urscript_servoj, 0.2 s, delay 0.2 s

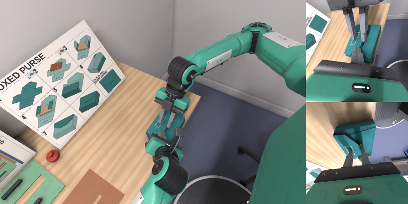R joints 54 56 -64 130 -99 72 -22, 431 -138 56, 3 47 -88, -100 2 -2, 25. L joints 49 25 -81 132 -164 69 11, 420 -88 52, 50 -63 -60, -85 -20 -49, 0. Torso joints 616. Base. Camera 275 134 645, 34 -46 -82, -85 -52 -6
servoj([0.9405, 0.9688, -1.1158, 2.2693, -1.7351, 1.2585, -0.3783]) # right
rq_move(197) # right
servoj([0.8474, 0.4333, -1.4109, 2.2990, -2.8641, 1.2062, 0.1845]) # left
rq_move(255) # left
set_torso([0.616])
set_base([0.000, 0.000, 0.0000])

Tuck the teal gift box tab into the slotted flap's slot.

servoj([0.9380, 0.9676, -1.1183, 2.2708, -1.7321, 1.2608, -0.3749]) # right
rq_move(203) # right
servoj([0.8478, 0.4330, -1.4108, 2.2984, -2.8632, 1.2060, 0.1843]) # left
rq_move(252) # left
set_base([0.000, 0.000, 0.0004])
